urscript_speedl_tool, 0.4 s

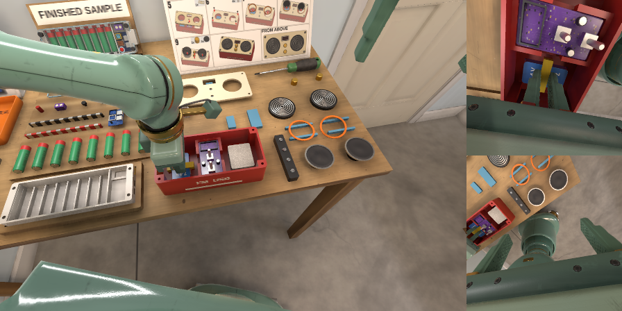R 214 158 236, 0 100 0, 99 0 -17, 110. L -113 410 232, 0 100 1, 16 1 -99, 13. Base. Camera 446, 0 85 52, 100 0 0

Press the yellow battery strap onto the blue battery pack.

speedl(in_tool([0.000, 0.000, 0.000, 0.00, 0.00, 0.00]), a=5) # right
rq_move(0) # right
speedl(in_tool([0.000, 0.001, -0.001, 0.00, 0.00, 0.00]), a=5) # left
rq_move(194) # left
set_base([0.000, 0.000, 0.000])
